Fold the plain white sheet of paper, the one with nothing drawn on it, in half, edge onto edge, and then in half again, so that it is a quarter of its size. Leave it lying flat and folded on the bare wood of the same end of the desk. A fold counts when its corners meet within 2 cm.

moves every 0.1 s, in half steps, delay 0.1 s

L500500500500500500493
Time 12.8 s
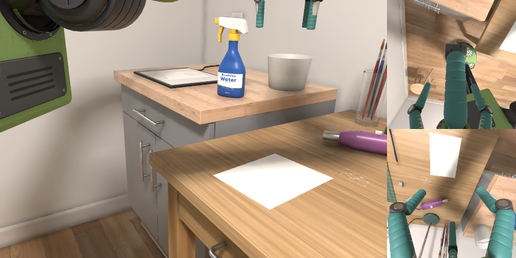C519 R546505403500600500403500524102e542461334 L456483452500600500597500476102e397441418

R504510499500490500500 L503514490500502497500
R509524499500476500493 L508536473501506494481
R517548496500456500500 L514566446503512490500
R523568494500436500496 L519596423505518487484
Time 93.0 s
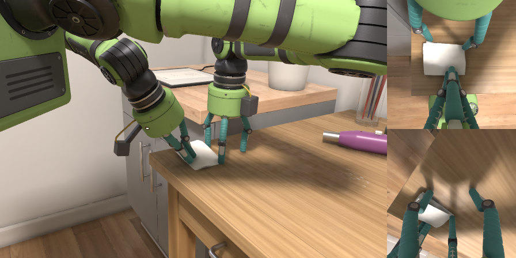C519 R519569408498600505595500530078e548504342 L499567397547584525578473444002e420502425

L500508500
hold
hold
L501494502
L500484503
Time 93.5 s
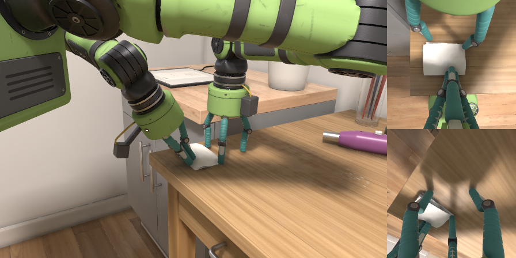C519 R519569408498600505595500530078e548504342 L499568396547585525578473444002e420503425

L498474511500498500500
L492474520500496500500
L488482528
L487494531500494500500
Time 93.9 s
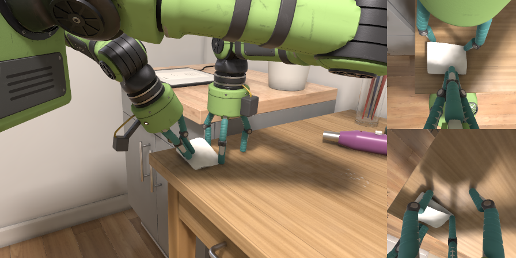C519 R519569408498600505595500530078e548504342 L498564399547585526579473445002e418501426

L490508524
L493516515
L495520503
L497520500
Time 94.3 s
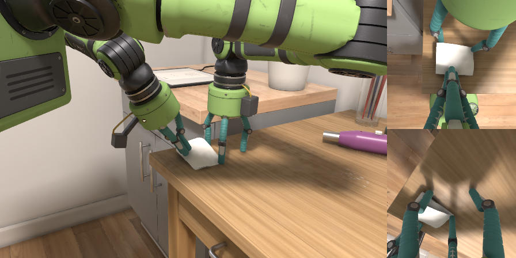C519 R519569408498600505595500530078e548504342 L497566401546585527580473447002e417501428

L496518498
L496516498
L497514500
hold
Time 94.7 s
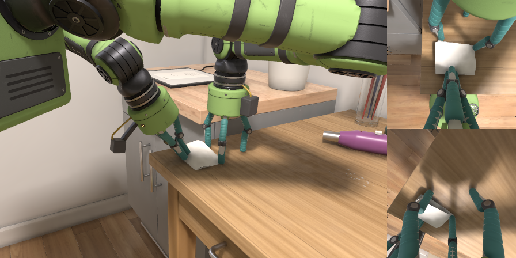C519 R519569408498600505595500530078e548504342 L496568401546584527580473447002e417502428

L500508500
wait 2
L501494502
L501484502
L498474511500498500500
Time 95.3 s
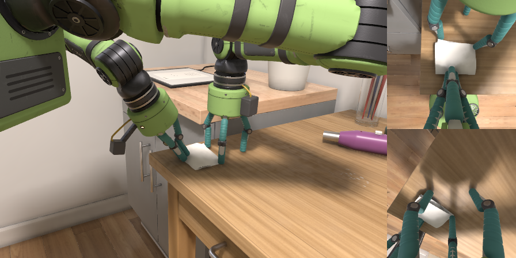C519 R519569408498600505595500530078e548504342 L496568401546585527580473447002e417502428

L493472522500496500500
L490484531500494500500
L489496532
L492510523500496500500
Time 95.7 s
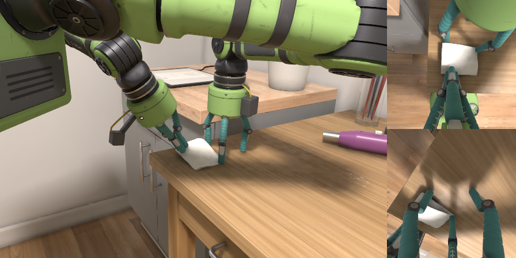C519 R519569408498600505595500530078e548504342 L495564404546585528581473448002e415500429

L492516513
L494520502
L494518499
L496518498
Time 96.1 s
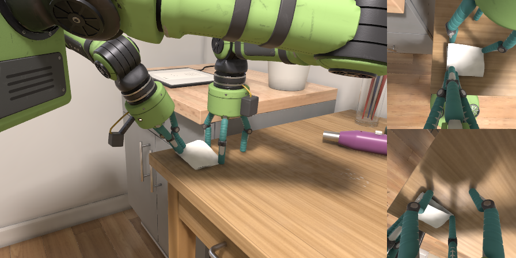C519 R519569408498600505595500530078e548504342 L494567406545584528582473449002e414501430

L496516498
hold
hold
hold
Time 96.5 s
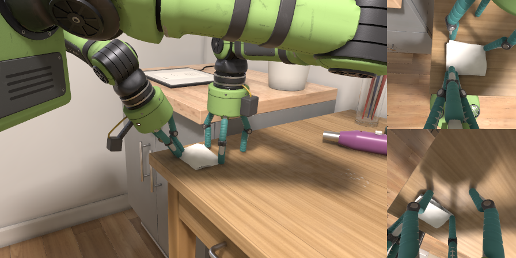C519 R519569408498600505595500530078e548504342 L493568406545584529582473449002e413502430

R503496500
R504486502
R511470505
R514456510500500500504 L500504500
R521442512 L500494500
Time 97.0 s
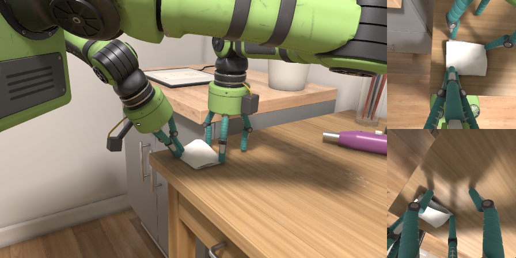C519 R520567409498600505595500530078e549503342 L493568406545584529582473449002e413502430

R522432514500500500510 L500480500
R522434514 L496462498
R521438512500500500505 L491446494500500500530
R516452508 L478438486e491472509
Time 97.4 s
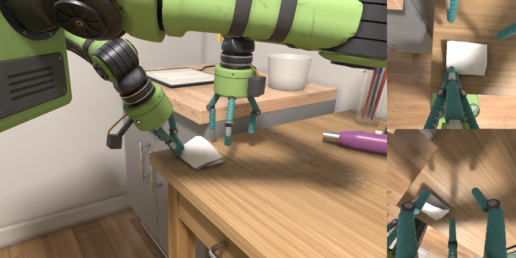C519 R522558410498600505595500530088e549502342 L493566406545585528582473449002e413500430

R509466506 L469434480500500500540
R505480504 L461440476501500502540
L462448478501500502534
L471466484
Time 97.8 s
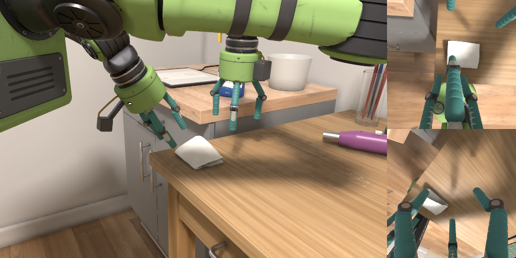C519 R524552412498600505595500530092e549501343 L489555403545585528582473449058e411495432

hold
hold
hold
hold
